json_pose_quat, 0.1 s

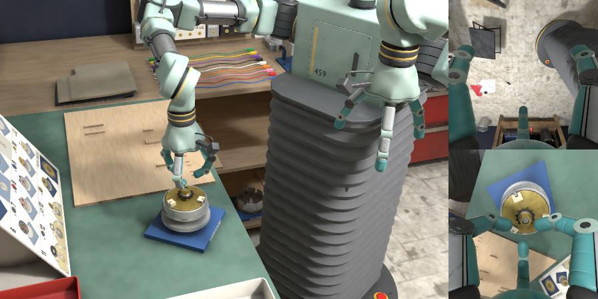R 530 -101 918, 0 5 -100, 88 -47 -2, 36, tips 0 -26 132, 22 13 132, -22 13 133. L 401 273 1133, 0 0 -100, 0 -100 0, 142, tips 0 82 147, 71 -41 147, -71 -41 147. Base. Camera 1159 589 1601, -62 -57 -54, -68 73 2
{"right": {"position": [0.530, -0.101, 0.918], "rotation": [0.022, -0.858, -0.514, -0.014], "gripper": 0.036, "thumb": [0.000, -0.026, 0.132], "index": [0.022, 0.013, 0.132], "middle": [-0.022, 0.013, 0.133]}, "left": {"position": [0.401, 0.273, 1.133], "rotation": [0.000, 1.000, 0.000, -0.001], "gripper": 0.142, "thumb": [0.000, 0.082, 0.147], "index": [0.071, -0.041, 0.147], "middle": [-0.071, -0.041, 0.147]}, "base": [0.000, 0.000, 0.000]}

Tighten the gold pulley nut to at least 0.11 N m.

{"right": {"position": [0.530, -0.100, 0.925], "rotation": [0.022, -0.857, -0.514, -0.014], "thumb": [0.000, -0.025, 0.132], "index": [0.023, 0.013, 0.133]}, "left": {"rotation": [0.000, 1.000, 0.000, 0.000]}}
